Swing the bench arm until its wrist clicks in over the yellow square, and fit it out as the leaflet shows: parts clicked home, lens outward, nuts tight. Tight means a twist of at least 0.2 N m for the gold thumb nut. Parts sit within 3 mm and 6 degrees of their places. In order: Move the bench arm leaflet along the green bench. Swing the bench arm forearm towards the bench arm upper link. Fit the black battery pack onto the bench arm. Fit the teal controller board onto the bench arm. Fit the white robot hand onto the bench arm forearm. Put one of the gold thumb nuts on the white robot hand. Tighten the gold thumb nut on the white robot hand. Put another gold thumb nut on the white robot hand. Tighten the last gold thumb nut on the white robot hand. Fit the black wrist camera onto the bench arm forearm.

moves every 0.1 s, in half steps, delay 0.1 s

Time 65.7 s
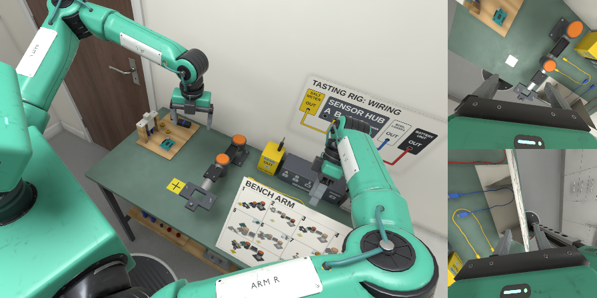C549 R582640334481589459461455420052e564576266 L489640391499600500600501506095e408569426

R489470416523484491505 L535562403501434498500
R486480409523484491500 L536562406500434500500
R484482412522484493504e491514376 L535562411498434499495e591498450
R482482416522484493500e484524376 L535564411498434499500e589498442
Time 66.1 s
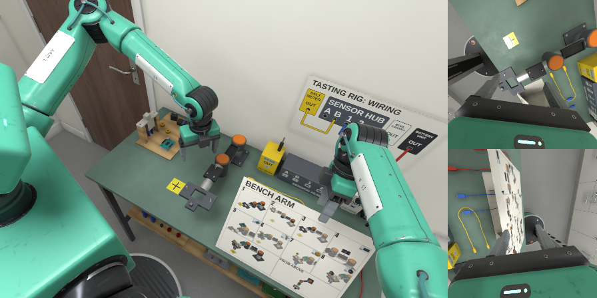C549 R580634319490595471468469410057e564576245 L496652373499600500588501547095e422568420

R480480415523484494505e481540377 L533562411499436497500
R480480415523484494500 L529554421499442497500
R480480415522484496504 L525546430498450499500
R480482422521484497500 L512526460500470500500
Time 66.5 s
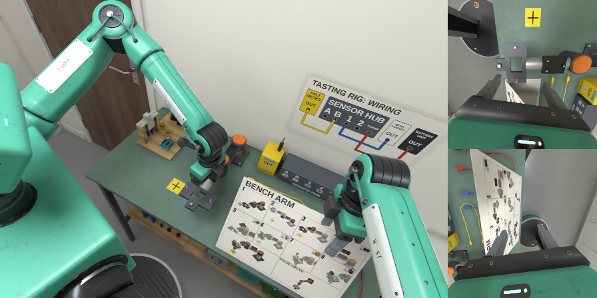C549 R577630299498599490480490403070e558589211 L505667353500600500554500584090e444568404

R484484434518486498500 L502508489500490500497
R488490461510492499500
hold
R496496502
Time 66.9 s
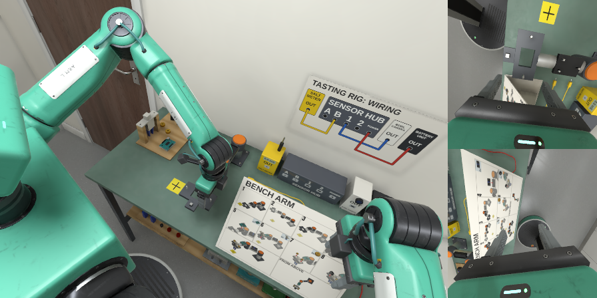C549 R574628287500600501488501401070e554599200 L506669350499600500546500589087e446569403

hold
hold
R497498498
hold
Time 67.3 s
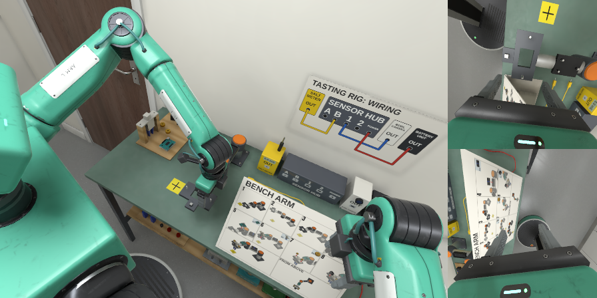C549 R574628287500600500487500401070e554599200 L506669350499600500546500589087e446569403

hold
L497498501
hold
hold
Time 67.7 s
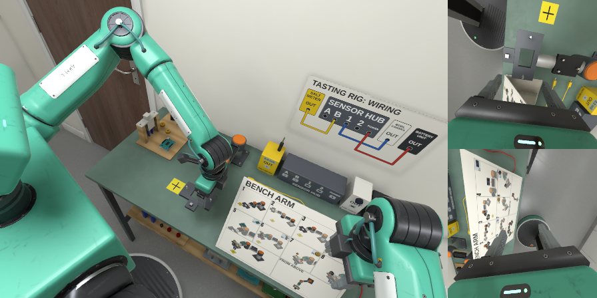C549 R574628287500600500487500401070e554599200 L506669350499600500546500589087e446569403

L496498499
L494496498
hold
hold
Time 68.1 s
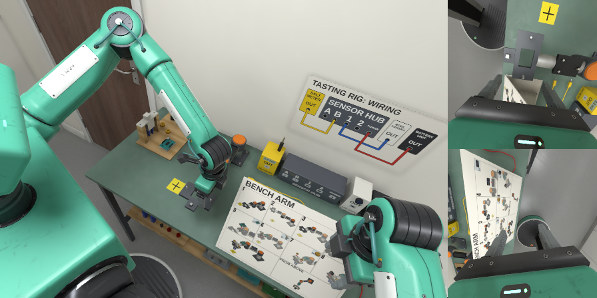C549 R574628287500600500487500401070e554599200 L506669350499600500546500589087e445568403

hold
L496518502499498497497
L495538504
L496548507
L497548505
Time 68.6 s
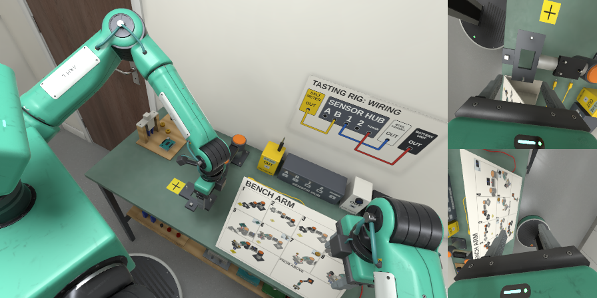C549 R574628287500600500487500401070e554599200 L506674350500600500546500589084e447571403

L498542503
L497532501
L496522499
L496516499
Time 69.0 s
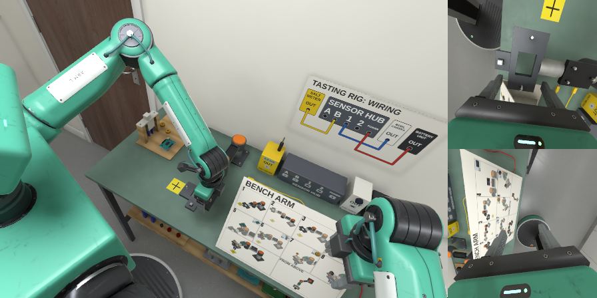C549 R574628287500600500487500401070e554599200 L506682351500600500546500589084e449575403

L497508501
L497504501501500498460
L497502501501500498460
L498500499500500500460
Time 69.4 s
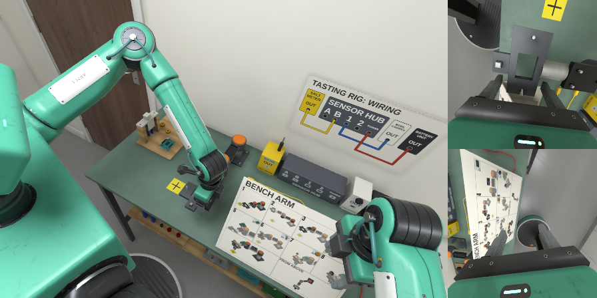C549 R574628287500600500487500401070e554599200 L506685351501600500546500589072e450576403

L498500499500500500460
L497500501500500500490
L497500501500500500490
L497500501500500500490
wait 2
L478500507500506500500
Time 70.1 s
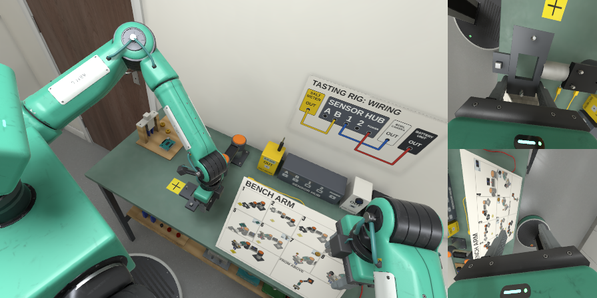C549 R574628287500600500487500401070e554599200 L506685351500600500545500589060e451576403

L457500517500514500500
L438500528500522500500e463488531
L424500538500526500500e451486537
L417500548502530501500e442488543
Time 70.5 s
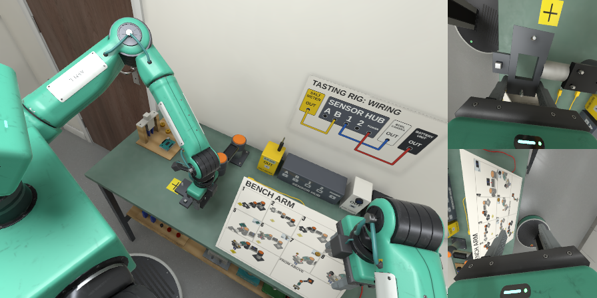C549 R575628287500600500487500401070e554599200 L497685354501600499555500584060e443574409

L416498554502532501500e435492548
L420498559502532501500e429494549
L424498564502530501500e425494548
L426498568502530501500e419496547
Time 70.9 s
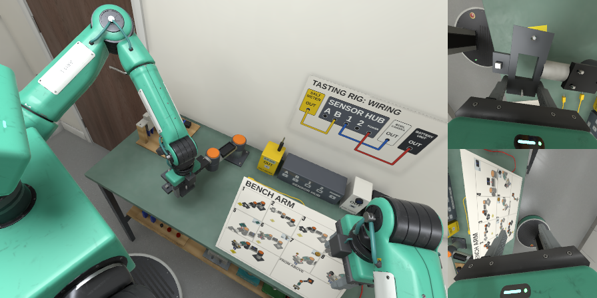C549 R574628287500600500487500401070e554599200 L480685365501600499572500569060e427572419

L432498570502530501500e407520556
L437498573501530498500e386552571
L441498578501530498500e379562566
L446498582501530498500e381566553
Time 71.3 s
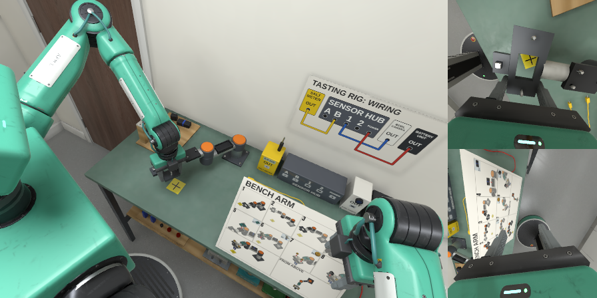C549 R574628287500600500487500401070e554599200 L466685380500600499586501550060e404580433

L451498580503528499500e389550537
L460498579501526498500e394548526
L467498572501524498500e410540517
L475498560502520497500
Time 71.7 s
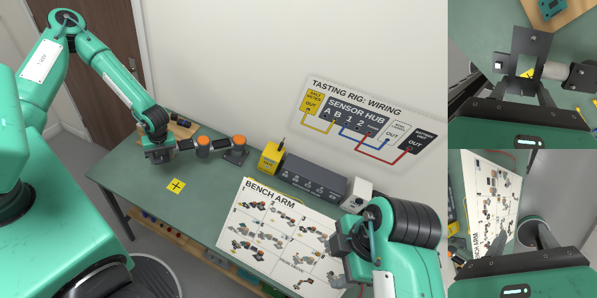C549 R574628287500600500487500401070e554599200 L456685397500600498595501531060e382590439

L482498541504512498500
L496498509502492497500
L509498482501472498500
L522498464501460498500
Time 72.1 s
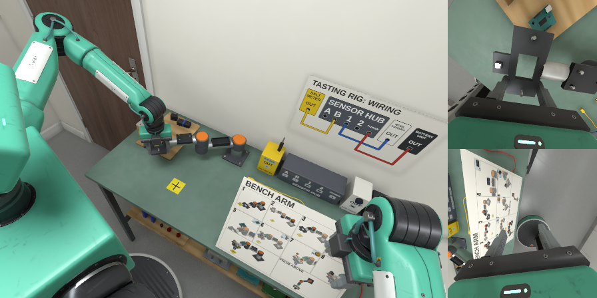C549 R574628287500600500487500401070e554599200 L454685402500600499597501526060e379591439

L534498453501456498500
L544498448499454497500e574490494
L553498446499456497500
L556498448499458497500
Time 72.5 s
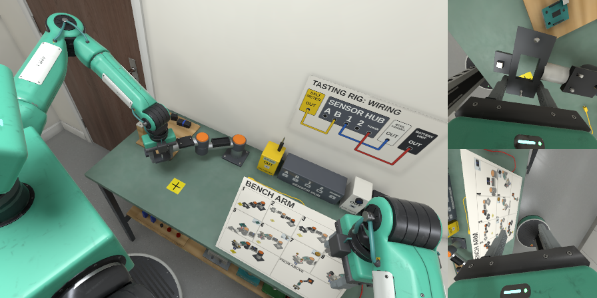C549 R574628287500600500488500401070e554599200 L461685393499600500585501553061e393590438

L556498456499462497500
L556498463499462497500
L556498470499462497500e568496481
L549498477499466497500
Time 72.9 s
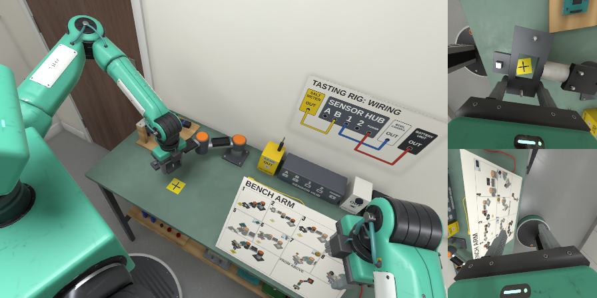C549 R574628287500600500487500401070e554599200 L472685384500600499566501575060e408589435

L538498482501474498500
L519498489501488498500
hold
L499498502501500498500
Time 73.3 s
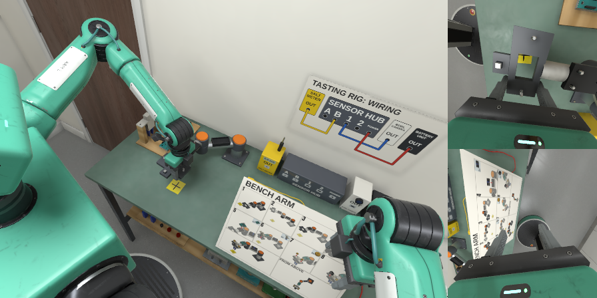C549 R574628287500600500487500401070e554599200 L479685380500600499554501584060e414589433

hold
L500498500501500498518
hold
L499492502
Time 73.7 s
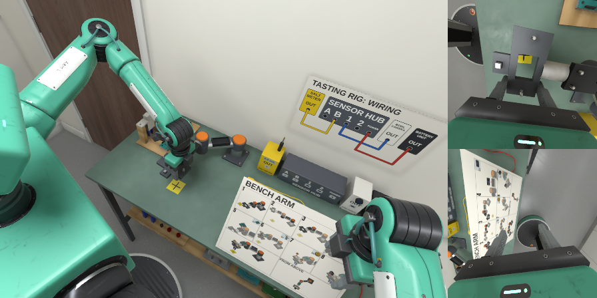C549 R574628287500600500487500401070e554599200 L479685380500600499554500584069e414589433

L497470501
L496444502
L495414511500504500500
L493400529500512500503
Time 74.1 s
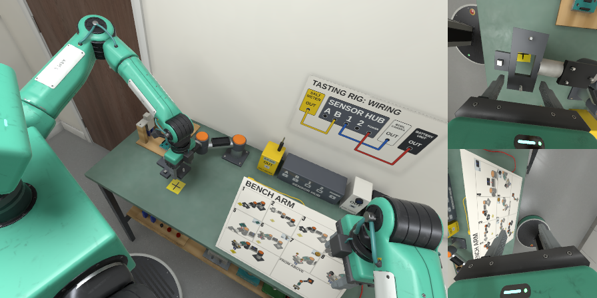C549 R574628287500600500487500401070e554599200 L479677381501600500554500584078e410584433

L491420564500526500500e438474507
L488452598500538500500
L484492614502544501500
L485518617502546501504
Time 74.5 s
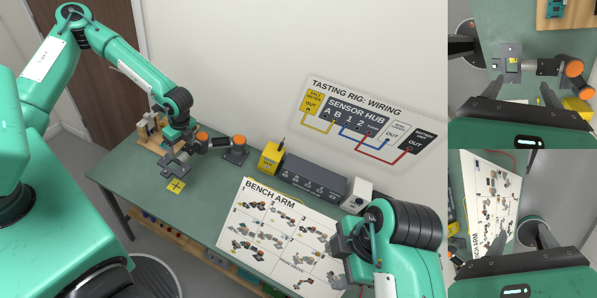C549 R574628287500600500487500401070e554599200 L478663393501600499568500573081e399581434

L486530618502546501500
L487532617502546501500e461536515
L486532615501548498500e469532511
L486532615501546498504
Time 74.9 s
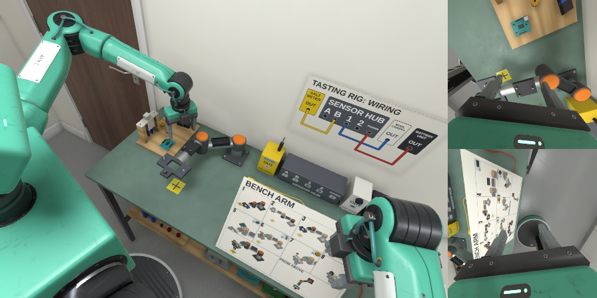C549 R574628287500600500487500401070e554599200 L475669421500600499590500543085e386591439

L485534617502546501500
L486532618502548501500
L487532617503548499500
L486532615503548499504
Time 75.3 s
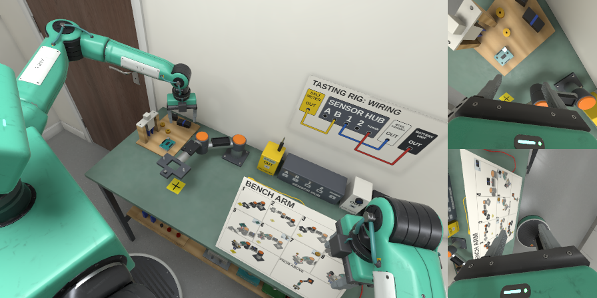C549 R574628287500600500487500401070e554599200 L473677446500600499600500509089e383599440

L486532615501546498500e514530504
L488536612501544498500e524530504
L491550590503536499500
L493564565503528499500
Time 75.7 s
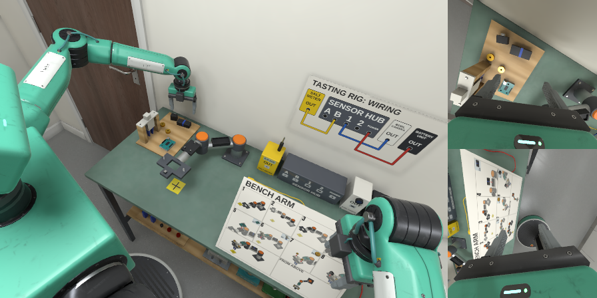C549 R574628287500600500487500401070e554599200 L470683468500600498598500480093e385604441

L496566536502516501500
L500556514
L502532501501502498500
hold
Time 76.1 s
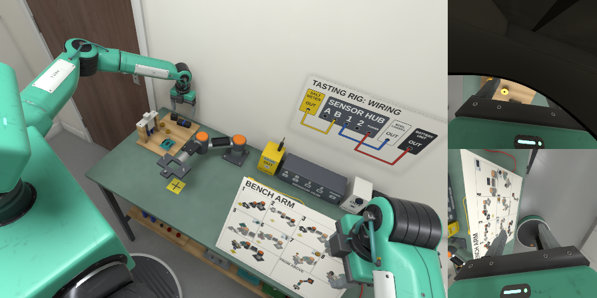C549 R574628287500600500487500401070e554599200 L469698477499600499595500467093e389612442

hold
hold
hold
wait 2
L499498497
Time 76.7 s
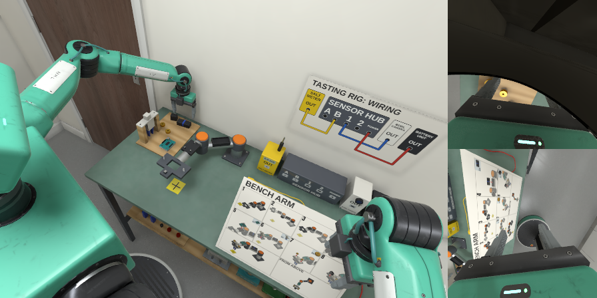C549 R574628287500600500487500401070e554599200 L470698477500600499594500467093e389612442

hold
hold
hold
L494512491502498501487
L491526484502496501500
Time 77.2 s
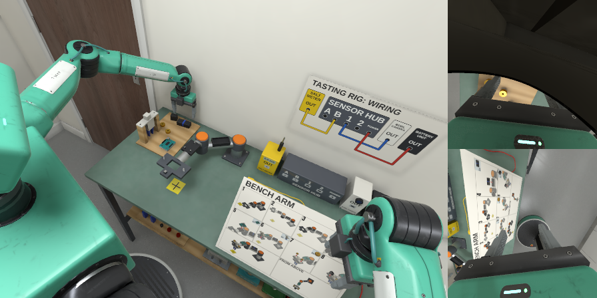C549 R574628287500600500487500401070e554599200 L470698477500600499594500467093e389612442

L492536487
L495538497
L498538499
L498532499
